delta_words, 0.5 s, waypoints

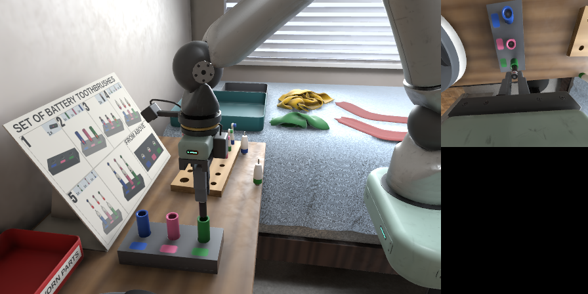R -35 324 497, 0 100 0, 17 0 99, 13. Base. Camera 467, 0 43 90, 100 1 0

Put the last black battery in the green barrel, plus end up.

R down 13 near 2 tipaway 0 close 12 B500500500
